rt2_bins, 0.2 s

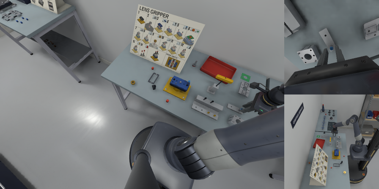R 444 -220 47, 1 0 -100, 98 -17 1, 26. Base. Head 30 64. Camera -6 184 611, 38 22 -90, 50 -87 0

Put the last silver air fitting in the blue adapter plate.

0 128 129 123 128 128 128 195 128 128 128 128 128
